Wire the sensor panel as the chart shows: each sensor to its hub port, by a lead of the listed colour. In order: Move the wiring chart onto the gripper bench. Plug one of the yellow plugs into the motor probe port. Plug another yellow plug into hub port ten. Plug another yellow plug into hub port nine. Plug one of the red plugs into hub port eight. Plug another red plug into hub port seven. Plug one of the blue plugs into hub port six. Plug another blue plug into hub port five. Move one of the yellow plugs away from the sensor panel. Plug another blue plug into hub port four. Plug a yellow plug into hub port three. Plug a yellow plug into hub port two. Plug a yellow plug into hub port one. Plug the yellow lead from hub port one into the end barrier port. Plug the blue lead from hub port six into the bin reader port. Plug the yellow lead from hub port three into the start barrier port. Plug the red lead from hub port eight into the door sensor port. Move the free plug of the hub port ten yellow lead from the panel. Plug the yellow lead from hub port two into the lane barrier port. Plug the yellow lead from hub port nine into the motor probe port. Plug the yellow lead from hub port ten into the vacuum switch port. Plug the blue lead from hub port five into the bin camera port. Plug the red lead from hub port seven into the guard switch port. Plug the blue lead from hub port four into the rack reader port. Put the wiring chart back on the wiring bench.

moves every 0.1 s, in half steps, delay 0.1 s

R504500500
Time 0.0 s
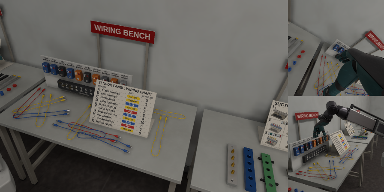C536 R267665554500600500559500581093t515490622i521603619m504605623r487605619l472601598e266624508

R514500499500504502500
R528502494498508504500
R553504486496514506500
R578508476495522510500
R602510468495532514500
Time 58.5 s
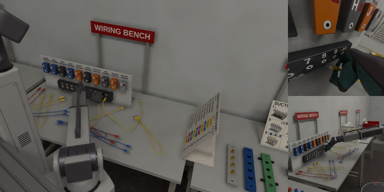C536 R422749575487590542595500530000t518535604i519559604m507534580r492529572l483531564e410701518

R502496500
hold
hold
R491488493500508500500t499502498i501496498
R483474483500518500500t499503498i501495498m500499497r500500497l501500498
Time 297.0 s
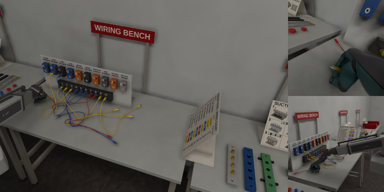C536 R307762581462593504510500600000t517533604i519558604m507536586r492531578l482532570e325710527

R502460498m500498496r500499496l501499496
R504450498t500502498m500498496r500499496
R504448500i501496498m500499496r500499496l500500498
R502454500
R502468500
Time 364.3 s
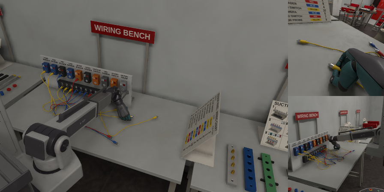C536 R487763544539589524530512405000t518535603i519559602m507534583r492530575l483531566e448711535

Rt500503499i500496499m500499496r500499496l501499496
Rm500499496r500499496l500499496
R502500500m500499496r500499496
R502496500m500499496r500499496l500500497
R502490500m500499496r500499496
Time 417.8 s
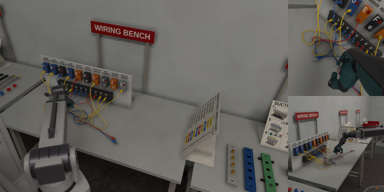C536 R376741529487598484512518598010t518527604i517568606m507536587r492532579l482532571e391685485

R462516553526456502500
R473514542520470502500
R482514527514482503500
R491508515508490501500
hold
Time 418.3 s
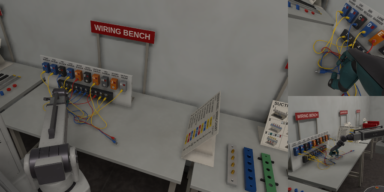C536 R367745540490599498480500598010t518527604i517568606m507536587r492532579l482532571e389692491

hold
hold
R498508496500492502500
R491518491500482502500
R483530487500468500500
R475538484500458500500
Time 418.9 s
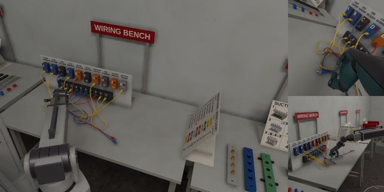C536 R366747539489599498473499596010t518527604i517568606m507536587r492532579l482532571e389694491

R473542482500454500500
R477544484500456502500
R483540489498468502500
R492536495498482502500
R500530498
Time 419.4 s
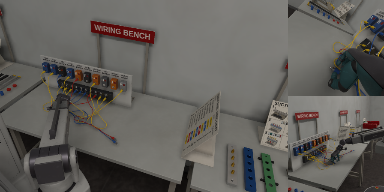C536 R359758535491599494441500580010t518527604i517568606m507536587r492532579l482532571e390703494

R504524498500498500500t500502500i500498499
R504512500t500505500i501495499
hold
Ri501496500
Rt500502500i500496500
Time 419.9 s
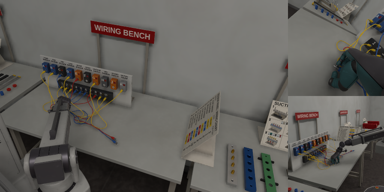C536 R359763535491599494438499578004t518531604i518564604m507536587r492532579l482532571e390707495

R502502500i500496500
Rt500502500i500496499
Rt500503500i501496499
Ri500500501
R502498498i500498499m500500499r500499498l500500499
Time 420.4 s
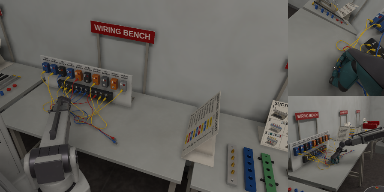C536 R359763535492599494438500578000t518533603i519560604m507536587r492532579l482532571e390707495

R500496496t501504498i501495497m500498496r500499496l501499497
Ri501494497l502499496
Rt500504498m500498496r500499496l502500496
Rt500504498m500498496r500499496l502500496
Rm500498496r500499496l501499496
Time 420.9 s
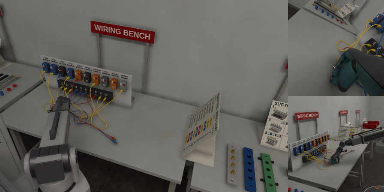C536 R359762534492599494438500578000t518535604i519559604m507534583r492531575l483531567e390707494

R502498498m500499496r500499496l501499496
R493494490m500499496r500499496l501499496
R485490483m500499496r500499496l501500497
R476488476498502502500m500499496r500499496l500500497
R468488472498504504500m500499496r500499496
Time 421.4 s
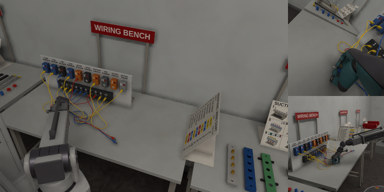C536 R357761532492599494438500578000t518535604i519559604m507532577r492529570l484530560e388706492

R458490477497508508500
R453494484493514513500m500500497r500500496l500501499
R451496490491518515500
R451498494491520517500
R452500498491522517500m500501498r500501497
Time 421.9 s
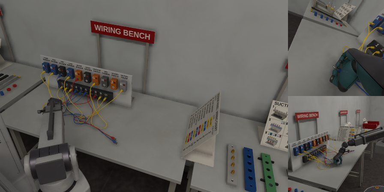C536 R345759527483598490446499584000t518535604i519559604m507531572r492528565l483531557e380705487

R452502502491522517500
R450504504493520517500
R452504506493520517500
R458504507493518515500
R466506505495512510500
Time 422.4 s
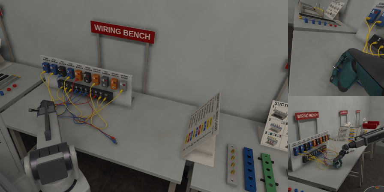C536 R330760527467593488464499593000t518536604i519559604m507532570r492529564l483531557e371708486

R474508502496506506500
R480510498500504504500
R484508497
R488506497
R494504498
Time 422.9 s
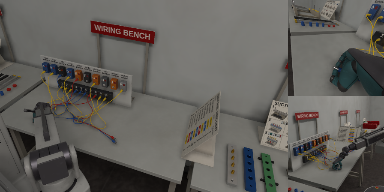C536 R323762527461591488470500595000t518536604i519559604m507532570r492529564l483531557e365711486

hold
hold
hold
Rt500502499i501497498r500500499
R502500500t500501500i500499500r500500499l501500500
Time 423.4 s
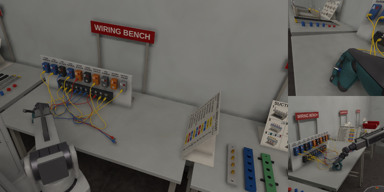C536 R322763527461591488470499595000t518536603i519559604m507532570r492529564l483531557e365712486

Rt500499500i500501500r499500500l500500499
Rr499500500l499500500
R502500500t500498500i500501500r499500500l500500501
Ri500501500r501500500
Rt500495500i499505501r501500500l501500500
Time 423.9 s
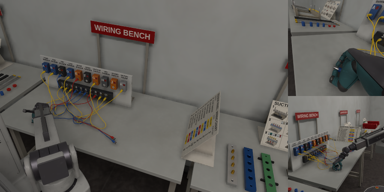C536 R322762527461591488470499595000t518534603i519561604m507532570r492529564l482531556e365712486

Rt499493501i499507501m500501508r500501504l501499505
Rt499493501i499507501m500502509r499501506l500499507
Rt499497501m500501507l500500507
Rt499498500i499504501m499500507r499500506l500501505
R502500500t499500500i499502501m499503509r499502508l500502508
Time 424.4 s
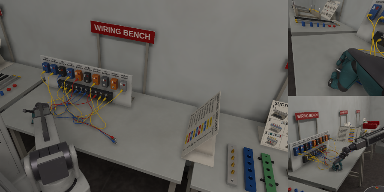C536 R322762527461591488470499595008t518528604i518567604m507534578r492530571l482530563e365712486

R506498502t500502499i500499500m499503507r500501506
R514498505t500505499i500496499m500501501r500501500l500501502
R521498506i501495499m500498496r500499496l501499496
R523498506t501504499i501495499l502499496
R518498505t500498501i500502501m500501503r500500502l500501502
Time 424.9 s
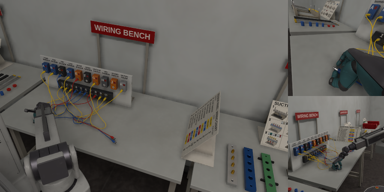C536 R324762527461591488470499595003t517532603i518564604m506534583r491531575l483531566e366711486

Rm500501503r500501503l500500504
Rr500501503
Rm500501502l500501502
hold
Rm500501502l500501501
Rl500501502
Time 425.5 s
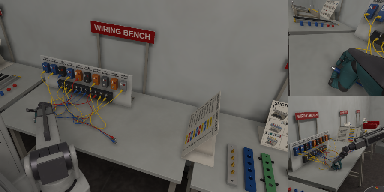C536 R326762528461591488470499595007t517529604i518567605m506536586r491531578l482532569e368711487

hold
hold
R508498497500506500500
R512500497500510500500m500501500
R514502497
R512504499
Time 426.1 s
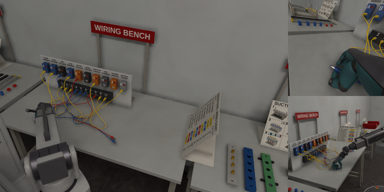C536 R327762528460591490474499596007t518529604i518567605m506536587r491531578l482532570e368711485

R508504499498502500500
hold
R504502500i499500501
Rt500501500i499499501
Rt500505500i500496500
hold
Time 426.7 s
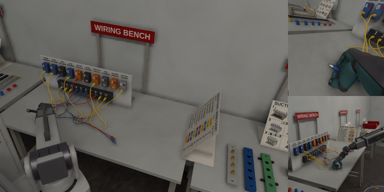C536 R328762527460591490475500597006t518530604i518566604m506537587r491531578l482532570e369711485

Ri501496500
Ri501496500
Ri500496500
Rt500499500i499500500
R502500500t500500499i500498499m500499499r500499498l500500499
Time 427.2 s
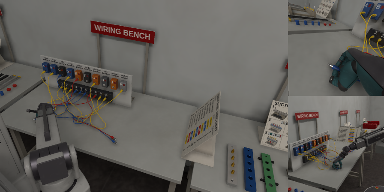C536 R328762527460591490475500597000t518534604i519560604m506537587r491531578l482532570e369711485

R502498500t500503498i501497498m500498496r500499496l501499496
R504492500
R504484500t500503500m500498496r500499496l502499496
R504474502t500501500i500498499m500498496r500499496l501499496
R504466502m500498496r500499496
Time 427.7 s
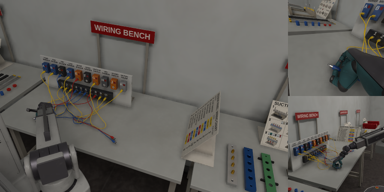C536 R329760527460591490475500597000t518535603i519560604m506534582r492530574l483531566e370710484

R506458504r500499496
R506454506m500500498r500500497
R506456506
R504464504
R502478502
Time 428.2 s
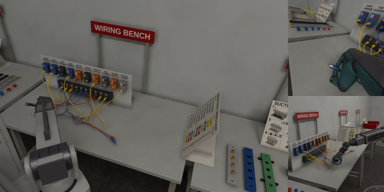C536 R329750528460591490475500597000t518535604i519560604m507533578r492530571l483531563e370701485

hold
hold
hold
R510488501500506500500t500503498i501496498m500500499r500500498
R518476503500514500500i501495498m500500497r500500496l501500498
R528460504500526500500t500504498m500499496r500499496l501500497
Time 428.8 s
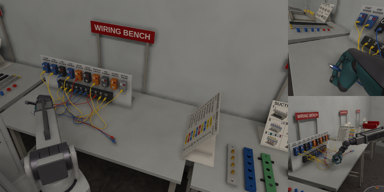C536 R330747528460591490477500597000t518535604i519560604m507533578r492530570l483531563e370698485

R537450505500534500500m500499496r500499496
R544440505502540500500t500505497i501494497m500499496r500500496l501500498
R551436506502544500500t500506497i501493497m500500496r500500496l501501498
R555436506500548500500t500507496i501492496
R558442503500550500500t501508496i502491495m500500498r499500497l500500499
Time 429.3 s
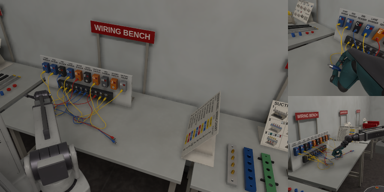C536 R340733530459591504508500600000t518536603i519559604m507532572r492529566l483531558e373687478

R564446503500550498500t501509495i502490494
R571450505500550498500
R575456506500550498500
R579464506500550498500
R581472506498548498500
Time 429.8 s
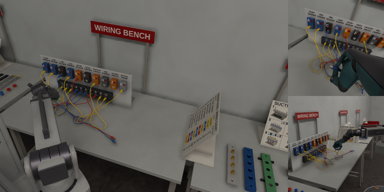C536 R357719532465591521551500586000t518536604i519559604m507532570r492529564l482531557e375676473

R581476508498548498500
R581478510498548498500
R579478510498546496500
R579482512500546496500
R581486514500546498500
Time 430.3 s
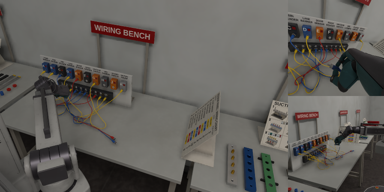C536 R378713535477592533582501557000t518536604i519559604m507532570r492529564l482531557e379670477

R583488516498546498500
R583488516498544498500
R583490516498544498500
R584496520496544498500
R580504526494542498500t502510494
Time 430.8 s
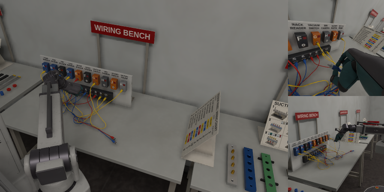C536 R400709539492592538598500519000t518536604i519559604m507532570r492529564l482531557e385667487

R575514532494538500500
R571522539494536500500
R570528543494534500500
R564532543492530501500
R558532544492528501500t500508495i501492496
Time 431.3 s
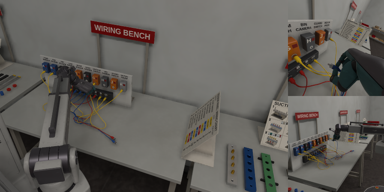C536 R420714547505594534599501484000t519536604i519559604m507532570r492529564l482531557e394669507

R546528545494520500500t500509494i502491495
R534522546496512500500m500500499
R523512538
R516504527
R509500513t500508495i501492496
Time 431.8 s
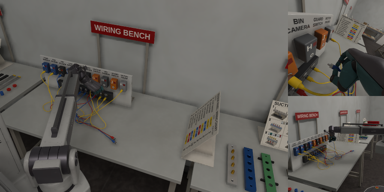C536 R430720559509596528595500468000t518536604i519559604m507532570r492529564l482531557e402674525

Rt500504497i500495498
R502500500t500503497i500496498
hold
Rr500500499
R507498510m500500501
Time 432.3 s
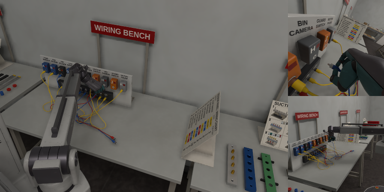C536 R431720561509595528595500469000t518536603i519560605m507532569r492529564l482531557e402674527

R512496523
R512498531
R511500533
R513500535
R515498535
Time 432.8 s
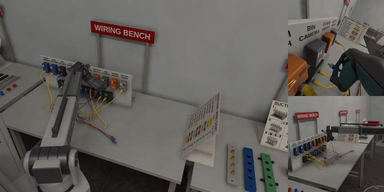C536 R433720566509596528595500469000t519536603i519560605m507532570r492529564l482531557e404674533

R512498527
R509498515
R507500508
R506500504
R506500506t500503498i501494496
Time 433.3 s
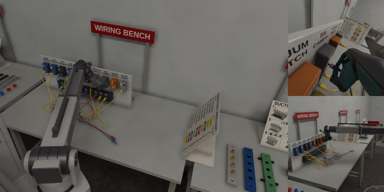C536 R435720572509596528595500469000t518536603i519560605m507532570r492529564l482531557e405674539

Rt500504498i501493496
R504500504t501505497i502492495
Rt501506496i502491495
Rt501508496i502490495
Rt501509495i502490494
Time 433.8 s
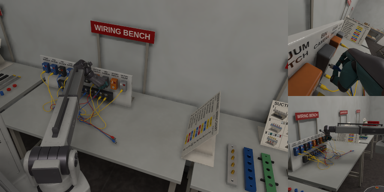C536 R435720573509595528595500469000t518536603i519559604m507532570r492529564l482531557e406674539

Ri502489494
R504502504t502515491i503485490
R502502506t502516490i502484489
R503500508500500500500t503518489i503483489
R505500512t503518488i503484489
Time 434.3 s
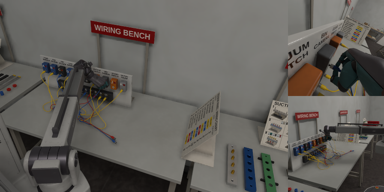C536 R435720573509595528595500469000t517536604i519558603m507532570r492529564l482531557e406674539

R507500515
R507500517i503485490
R506502520
R505502518
R505502516t504517489i503484489m500500499
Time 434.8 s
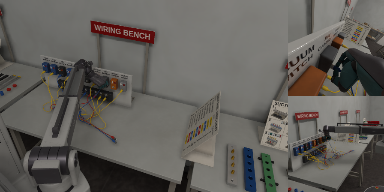C536 R436720575509595528595500468000t516537604i519558603m507532570r492529564l482531557e406674542

hold
R505502514
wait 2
R503502508
R500502500
R498502496
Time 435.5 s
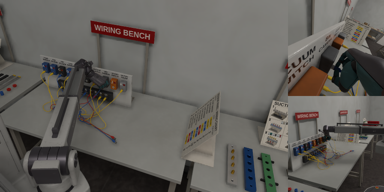C536 R436720575510595529595500468000t514537604i519558603m507532569r492529564l482531557e406674542

R498502494t504515490i503485490
R498502496t501507496i501493496
Rt499500500i500501500r500500499
R500502498r500500499
Rt499499500i500501500r499500500
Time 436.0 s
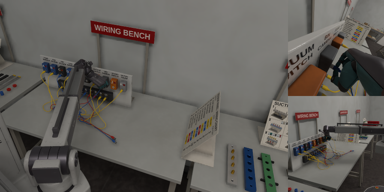C536 R436720575509595529595500469000t516536605i519559604m507532569r492529564l482531557e406674541

R500502496t499499499r499500500
R500502494t499497500i500501500r499500500
R497496488t499493499i499505501m500500503r500500502l500500502
R492488481t500490501i498510502m500502509r500500505l501499505
R490476469t502494500i498509501m500503510r500502509l500501507
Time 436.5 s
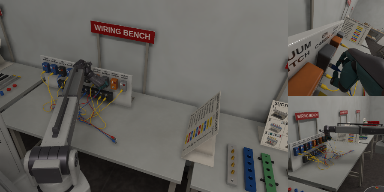C536 R435720573509595528595500469002t515531604i519563604m507532571r492529565l482530558e405674539

R489468459500502500500t502498500i499504501m500502509l500502510
R500464446500506500500r500501506
R515468435502510500500i500498500m500501503r500501504l500501506
R546476422504520500500m499501503r500501503l500501504
R578486416504532502500m499501503l500501502
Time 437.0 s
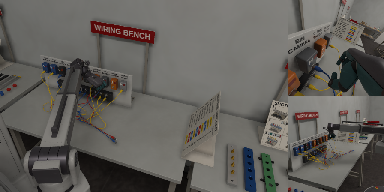C536 R435712559511595529593501463010t517527604i517569606m507535582r492531576l482532568e404668528

R597492410504538502500m500501503l500501502
R603494408506542500500m500501503r500500501
R603496406506544500500
R605498404504546498500m500501502
R601506406504544498500
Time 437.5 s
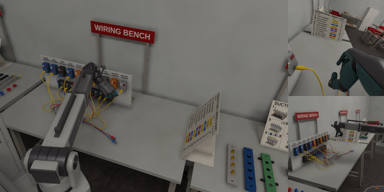C536 R461709534521593529574505433010t517527604i517568606m506536586r492531578l482533571e424666512

R597516408502544496500
R595530404500544496500
R593542400500544496500
R586546397500544496500
R580546397498544496500
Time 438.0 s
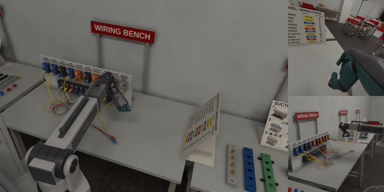C536 R486716508534592521543505410010t517527604i517568606m507537586r492531578l482533571e446671499

R580546395496544496500
R582544393496544496500
R580540389496544496500
R575536388496544498500
R574530392496544498500
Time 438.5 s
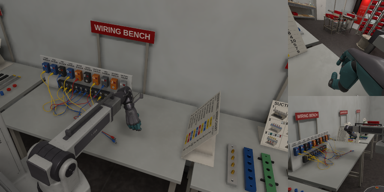C536 R507728479541591504504502400010t517527604i517568606m507537587r492531578l482533571e468682484

R572528400496542496500
R564522415496536496500
R549518432498530498500
R534516451498522498500
R522512468498514498500
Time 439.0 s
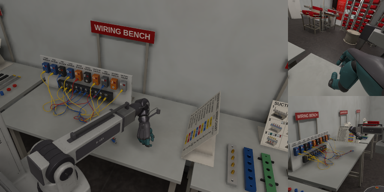C536 R522734455541590489472501404010t517527604i517568606m507537587r492531578l482533571e489688471

R513506483498508498500
hold
R502502500
hold
hold
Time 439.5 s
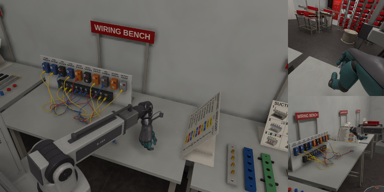C536 R524735452542590486467500405010t517527604i517568606m507537587r492531578l482533571e493689468

hold
hold
R502502502
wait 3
B500503500
B499510500
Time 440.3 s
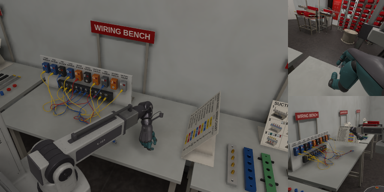C536 R524735452542590486467500405010t517527604i517568606m507537587r492531578l482533571e493690468

B498519500
B498528500
B497536500
B496544500
B496551500
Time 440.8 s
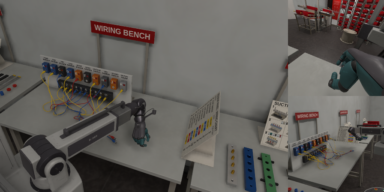C536 R513735459542590486467500405010t517527604i517568606m507537587r492531578l482533571e483690474

B496555501
B495559501
B495562500
B495563500
B495562500
